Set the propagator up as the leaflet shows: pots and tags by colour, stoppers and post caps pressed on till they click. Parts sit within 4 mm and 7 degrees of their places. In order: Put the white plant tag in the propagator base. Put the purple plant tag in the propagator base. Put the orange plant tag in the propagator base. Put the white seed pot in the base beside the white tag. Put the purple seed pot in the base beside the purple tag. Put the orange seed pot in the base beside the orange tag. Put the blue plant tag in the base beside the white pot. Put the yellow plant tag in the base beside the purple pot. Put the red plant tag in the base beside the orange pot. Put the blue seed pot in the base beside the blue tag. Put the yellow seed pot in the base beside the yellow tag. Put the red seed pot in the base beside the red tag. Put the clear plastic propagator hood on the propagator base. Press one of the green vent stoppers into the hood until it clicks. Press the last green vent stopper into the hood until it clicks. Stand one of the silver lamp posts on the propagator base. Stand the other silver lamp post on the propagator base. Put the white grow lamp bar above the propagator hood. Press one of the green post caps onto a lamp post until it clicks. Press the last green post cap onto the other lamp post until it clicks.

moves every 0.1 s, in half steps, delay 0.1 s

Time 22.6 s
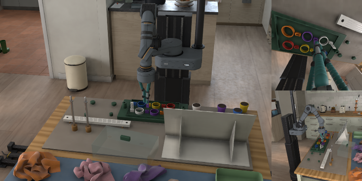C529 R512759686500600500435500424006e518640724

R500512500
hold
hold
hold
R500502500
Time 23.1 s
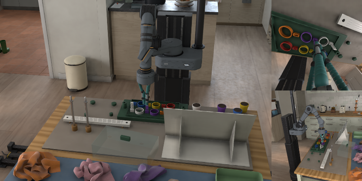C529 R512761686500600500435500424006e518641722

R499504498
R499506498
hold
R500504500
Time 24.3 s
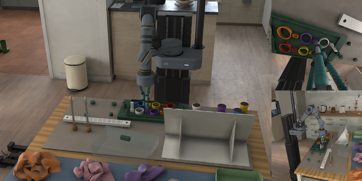C529 R512764685500600500435500424006e517642720

R500512500
R500512500
R500510500
R500510500
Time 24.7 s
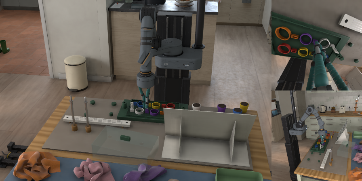C529 R512766685500600500435500424006e517644719

R500508500
hold
R500500500
hold
hold
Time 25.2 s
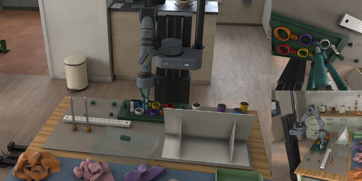C529 R511767685500600500435500424006e517644718

hold
hold
hold
R500500500500500500512
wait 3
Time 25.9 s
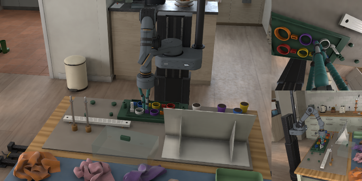C529 R511767685500600500435500424012e517644718

hold
hold
hold
hold
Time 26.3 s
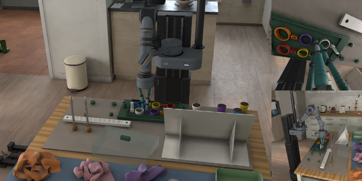C529 R511767685500600500435500424018e517644718

R502484499
R504466498500500500506
R514448496
R525436493
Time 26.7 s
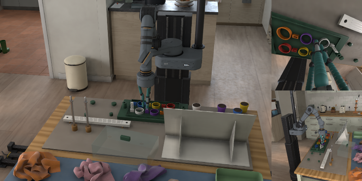C529 R512764685500600500435500424019e518642720

R545440484
R565450473
R582466467
R592478465
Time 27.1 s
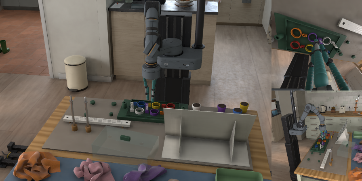C529 R521751682500600499435499424024e524637725

R597488463
R599494462
R597498463
R597500463
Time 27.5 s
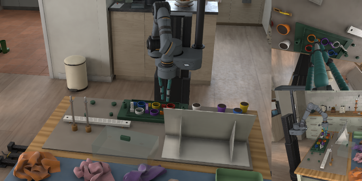C529 R542747674499600500435500424024e536637720

R597502463
R597500463
R597500463
R597500463
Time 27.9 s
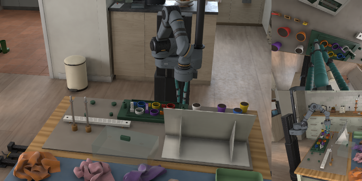C529 R564747665499600500435500424024e550640712

R597500463
R597500463
R599502462
R599502462
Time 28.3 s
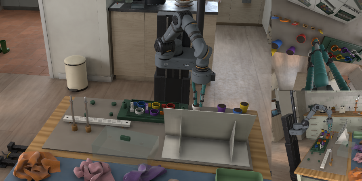C529 R585747657499600500435500424024e564646704

R597506463
R595510464499498498500
R589520464
R580530468
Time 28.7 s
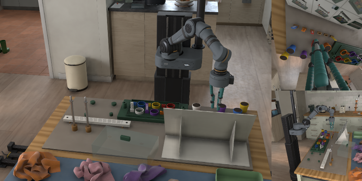C529 R607748649500600501435500424024e580655697

R556540477
R531544486
R510536493
R501524497
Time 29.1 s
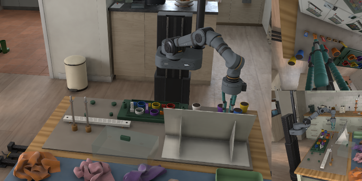C529 R620757644499600501436500423024e591666692

R500514500
R500508500
hold
hold
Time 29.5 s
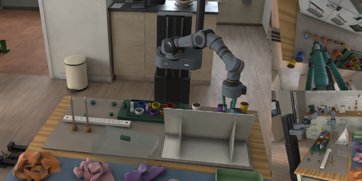C529 R620760644500600500436500423024e592667691

hold
R498504495
R496510491
R497526493
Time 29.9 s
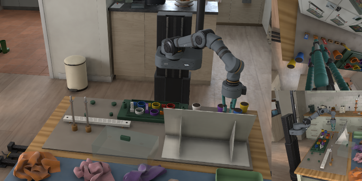C529 R620761643500600500436500423024e591668691

R499540498
R500542500
R500536500
R500528500
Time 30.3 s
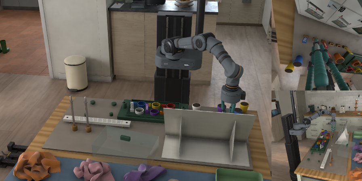C529 R620768642500600500436500423024e592672689

R500518500
R500510500
R500506500
hold
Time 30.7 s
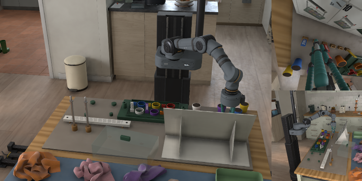C529 R619773642500600500436500423024e592674688

hold
hold
R500500500500502500482
hold
hold
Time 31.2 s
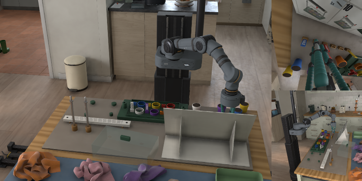C529 R619773642500600500435500424024e592674688

hold
hold
hold
hold
